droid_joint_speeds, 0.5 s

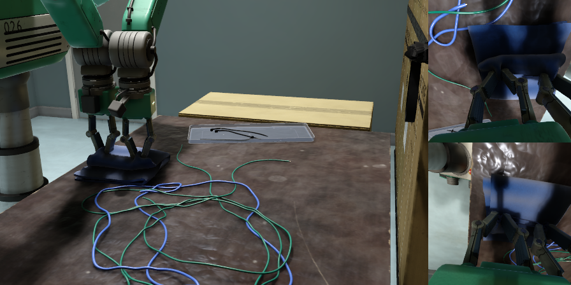R joints 115 14 54 128 -87 -53 15, 321 -90 45, 0 0 -100, 100 -1 0, 7. L joints 112 -13 55 88 -61 -54 6, 408 -97 44, -1 0 -100, -98 -21 1, 9. Torso joints 362. Base. Camera 858 -977 396, -29 90 -32, 95 30 -2

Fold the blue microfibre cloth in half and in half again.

[0.00, 0.00, 0.00, 0.00, 0.00, 0.00, 0.00, 0.73, 0.00, 0.00, 0.00, -0.01, 0.01, -0.01, -0.01, 0.62, 0.000, 0.000, 0.000, 0.000]
